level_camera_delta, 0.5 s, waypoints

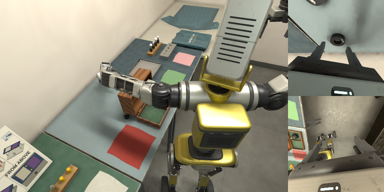R 586 442 771, 0 100 0, 100 0 -8, 110. L -361 869 1003, -30 86 41, -81 0 -59, 67. Base. Camera 910, -5 73 68, 100 6 0

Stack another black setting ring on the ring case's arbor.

R501500501500502500500 L498522502500500500499 B500500500
